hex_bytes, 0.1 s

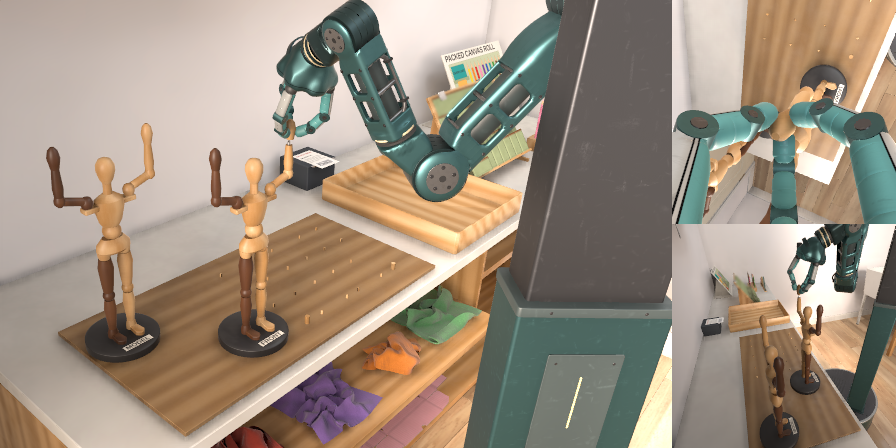R -54 379 1089, -23 94 26, 45 34 -82, 13, tips 0 -14 151, 12 7 151, -14 8 151. Base. Camera 785, 3 46 89, 100 -6 0

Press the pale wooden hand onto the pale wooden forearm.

7F580380D800800800FFF800800800800800800800800800800800800
